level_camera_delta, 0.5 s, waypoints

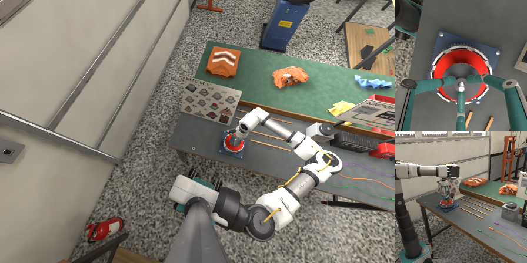R 263 1007 339, 0 100 0, 48 0 88, 23, tips 0 -17 199, 16 8 199, -16 9 199. Base. Camera 1119, 0 93 37, 100 0 0

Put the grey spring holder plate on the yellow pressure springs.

R500500500500500500510t500494500i503502500m496502500 B500500500
